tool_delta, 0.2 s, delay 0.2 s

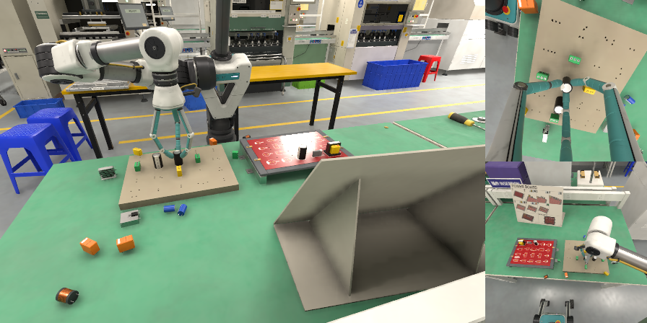R -194 362 633, 0 100 0, 5 0 -100, 19, tips 0 -15 198, 14 8 198, -14 8 199. Base. Camera 398, 0 53 85, 100 0 0

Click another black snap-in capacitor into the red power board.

R516501474500500492485t500515495i480488491m521488491 B500500500
